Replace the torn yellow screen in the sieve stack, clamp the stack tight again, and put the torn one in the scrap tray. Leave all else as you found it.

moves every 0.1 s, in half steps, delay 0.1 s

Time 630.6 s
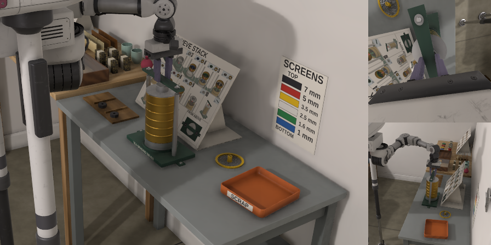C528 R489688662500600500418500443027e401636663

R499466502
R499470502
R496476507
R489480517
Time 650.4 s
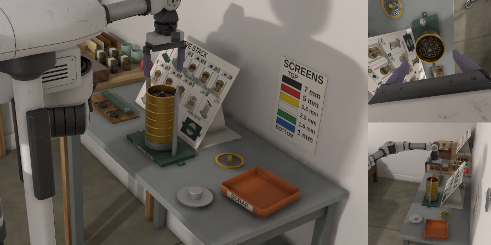C528 R489684663500600500418500443110e420636607

R500594500
R501594498
R501576498
R501554498
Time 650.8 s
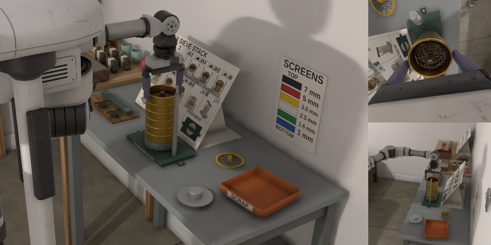C528 R489703663500600500418500443110e419645608

R500534500
R500520500
R500508500
hold
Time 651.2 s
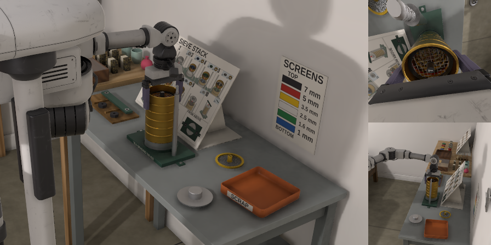C528 R489710663500600500418500443110e419649608

R500500500500500500479
hold
hold
hold
hold
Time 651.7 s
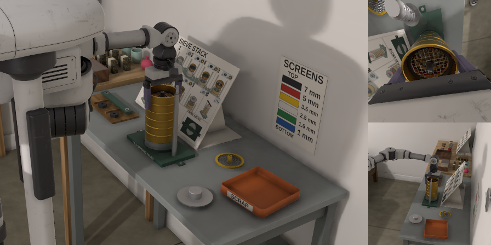C528 R489710663500600500418500443100e419650608

hold
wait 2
R500486500
R500472500
R500452500
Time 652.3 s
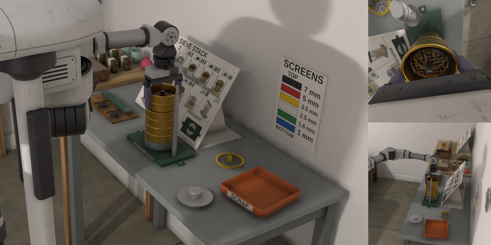C528 R489708663500600500418500443100e419649608

R500432500
R500410500
R500398500
R500406500
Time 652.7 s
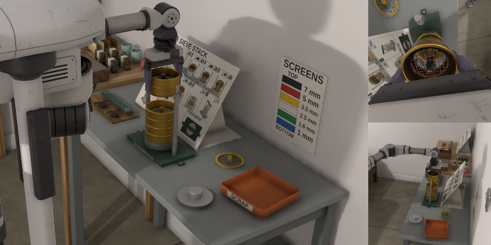C528 R489692663500600500418500443100e419642608

R503422499
R512444489
R522464473
R542476453e512492500
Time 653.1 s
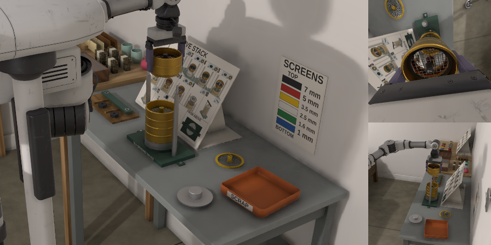C528 R491677661500600500418500443100e421633607

R559480433e519494503
R569490421
R573498419
R573510419
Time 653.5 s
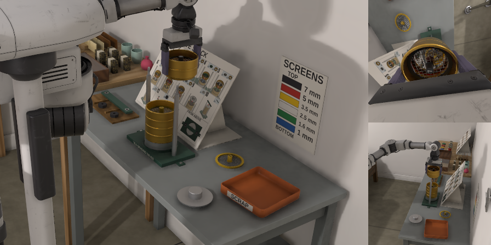C528 R504674646499600500418500443100e425631607

R572522420
R567540424
R559556433
R545576448
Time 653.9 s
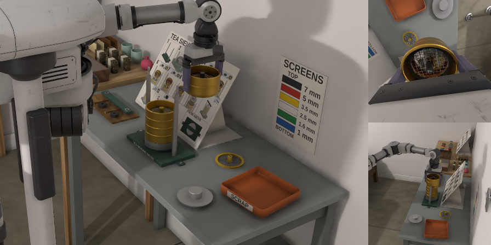C528 R519681630499600500418500443100e433633609

R533594464
R516604482
R504608493
R499608497
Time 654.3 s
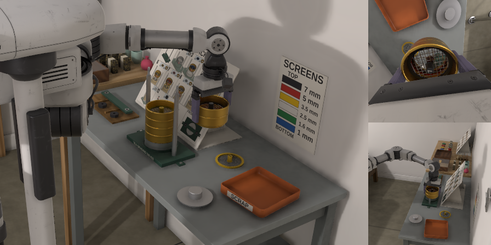C528 R525702623499600500418499443100e438642610

R498608499
R500608500
R500608500e505562496
R500598500
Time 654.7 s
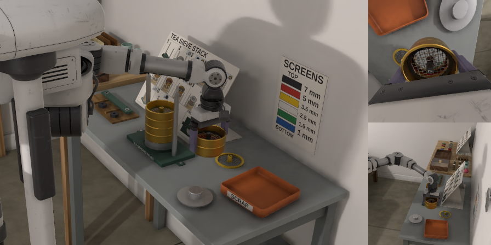C528 R525727623500600500418499443100e439654610

R498584499
R498560499
R500538500
R499522502
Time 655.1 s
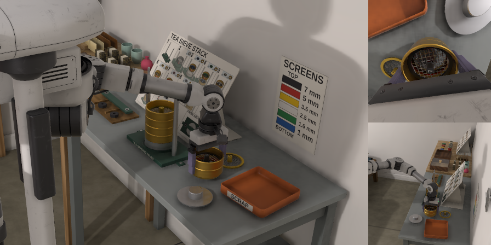C528 R525743623500600500418500443100e440664609

R500516500
R500510500
hold
hold
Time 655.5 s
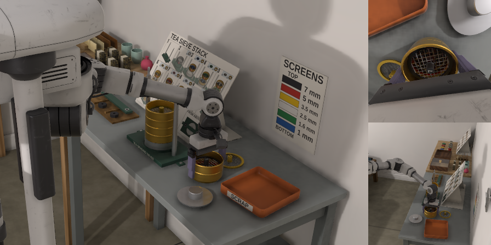C528 R525746623500600500418500443100e441666609

R500500500
hold
hold
hold
R500498500
hold
hold
hold
R500500500500500500514
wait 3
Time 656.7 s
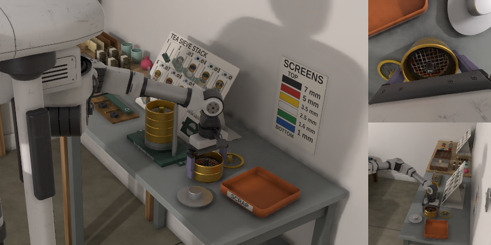C528 R525746623500600500418500443110e441666609

hold
hold
R500480500
R500456500
R498428499
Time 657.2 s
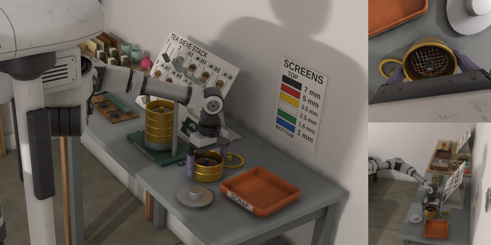C528 R525743623500600500418500443110e440665609

R500406500
R500394500
R500390500500500500500
R502390501500502500500
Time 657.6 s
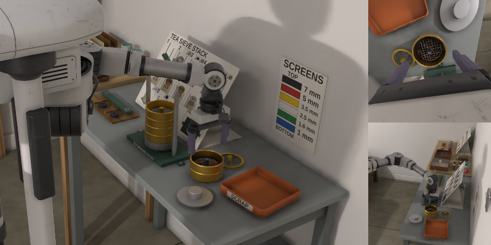C528 R525722623500600500418500443110e438655610

R502390501500504500460
R499390502500508500460e497450498
R494390506500510500460e499456497
R484396518499512502500e492454495
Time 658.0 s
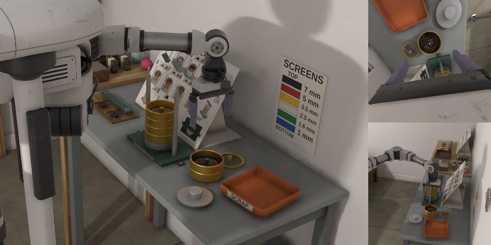C528 R525698623500600501416501446110e437643610

R471404534499514502500
R454420554500516500460
R441440567500516500460
R433462576500516500463
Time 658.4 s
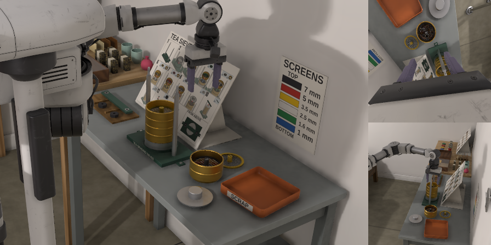C528 R517679632500600500410500456070e433633609

R430478581500516500500
R428494582500514500500
R427508581500514500500
R429524578500512500500
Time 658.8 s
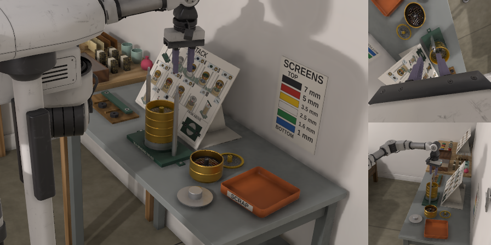C528 R501675649500600500406500467033e425632608

R437534569502510501500
R457546549502508501500
R478556527
R491576511
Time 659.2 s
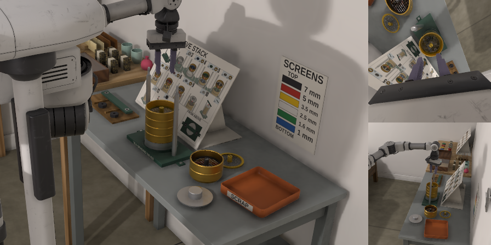C528 R490683662500600500404500474033e420636607

R496594502
R501604498500500500500
R503600499
R501580498
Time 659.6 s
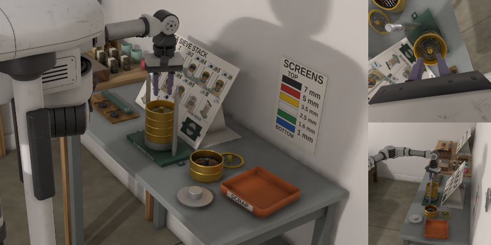C528 R489703663500600500404500474033e419646608

R501558498
R500536500
R500520500
R500510500
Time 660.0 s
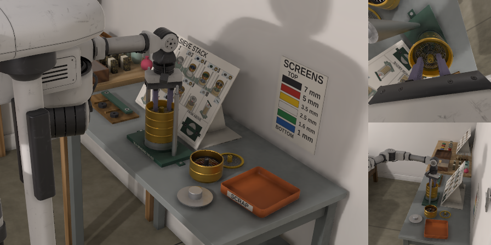C528 R489715663500600500404500474033e419652608

hold
hold
R500500500500500500473
hold
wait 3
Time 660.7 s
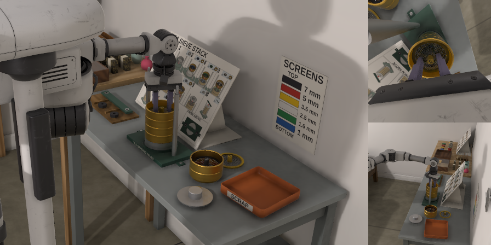C528 R489716663500600500404500474029e419653608

hold
hold
hold
R500486500
R500472500
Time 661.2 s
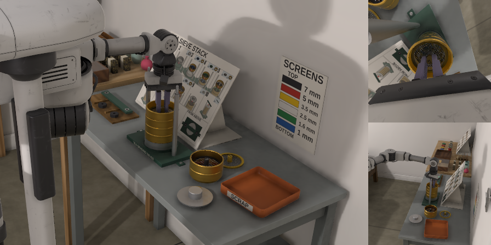C528 R489716663500600500404500474013e419653608

R500456500
R500442500
R500422500
R500406500
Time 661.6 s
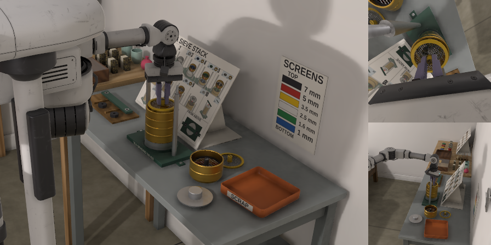C528 R489707663500600500404500474013e419648608

R503396499
R509398494e513456499
R523410482
R538426470
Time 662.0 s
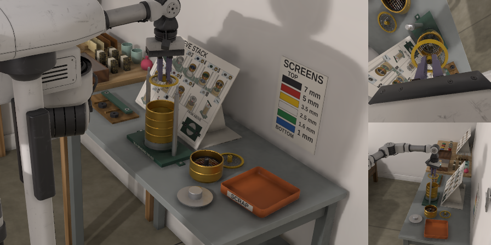C528 R490685662500600500404500474013e420638608

R558452454
R573478442
R581502436
R581516436
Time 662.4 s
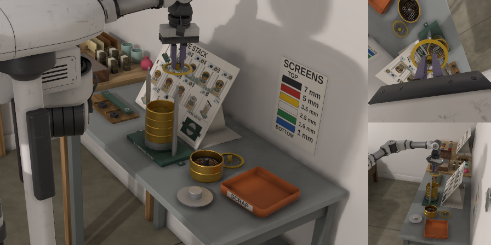C528 R502674653500600500404500474013e427632608

R579528436
R576536437
R575544439
R574548440
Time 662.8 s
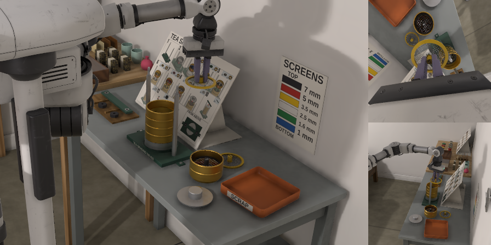C528 R519679639500600500404500474013e437634609

R573552442
R572554444
R569558444
R566560445
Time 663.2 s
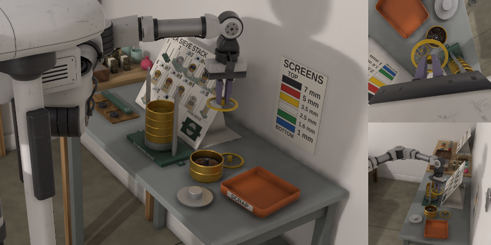C528 R536691626500600500404500474013e449639610

R565562447
R564566448
R562570452
R559572452
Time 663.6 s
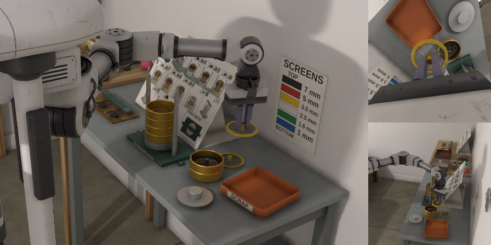C528 R550705615500600500404500474013e462645608

R555576454
R550580458
R540582466
R531580474
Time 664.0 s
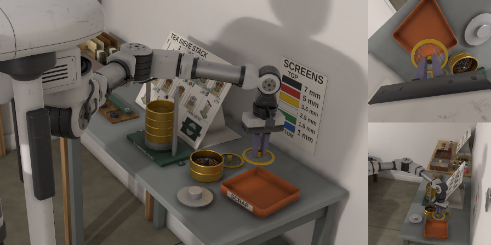C528 R563721605500600500404500474013e474654604

R516566486
R505544496
R500522500
R500506500500502500500
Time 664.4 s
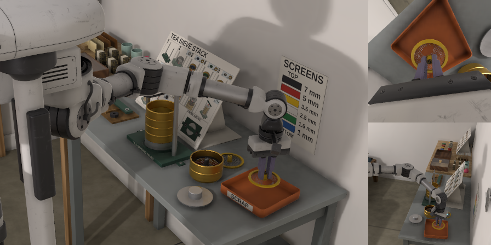C528 R567736602500600500404500474013e479661601

hold
hold
R493504493e492510502
R487512487500498500500
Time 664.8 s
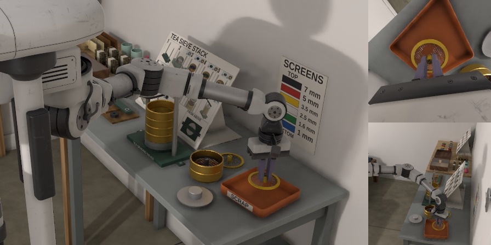C528 R567737602500600500403500474013e479661601

R490526489
R496538495
R500536500
R499528502
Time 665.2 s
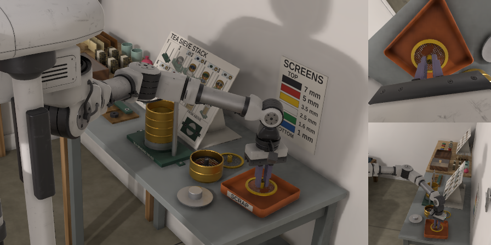C528 R565742600500600500404500473013e478665601

R500518500
R500514500
hold
hold
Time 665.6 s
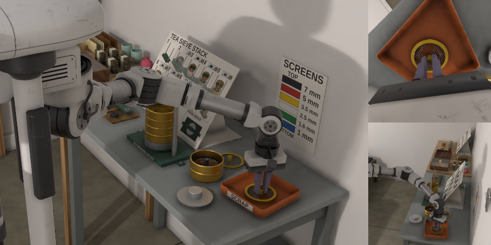C528 R565747600500600500404500473013e478667600

hold
R500502500
R500504500
hold
hold
R500500500
hold
hold
hold
R500500500500500500520
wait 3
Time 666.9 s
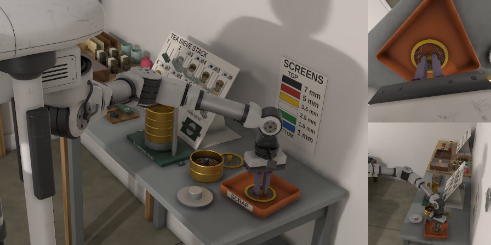C528 R565747600500600500404500473013e478667600

hold
hold
hold
hold
R500482500
